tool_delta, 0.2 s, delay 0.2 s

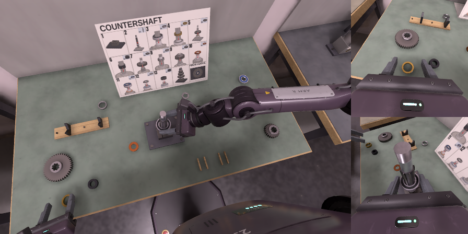R -13 606 199, -77 63 3, 5 1 100, 54. L -354 665 -65, -28 64 71, 93 0 37, 65. Base. Camera 1577, 4 94 35, 100 -5 0

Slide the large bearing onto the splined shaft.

R479502517500500500490 L500500500 B500500500
